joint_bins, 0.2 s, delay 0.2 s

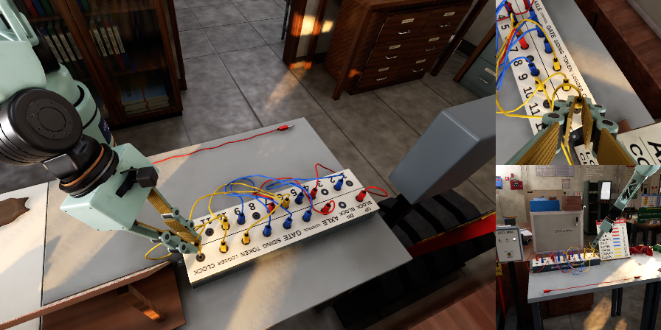R joints 75 28 112 51 26 -86, 352 -753 151, 42 -27 -86, -54 -84 0, 13. Torso joints 15. Base. Camera 365 -995 700, 26 56 -79, 93 -37 5

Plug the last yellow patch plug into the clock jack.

128 130 129 134 126 121 0 128 128 128 128
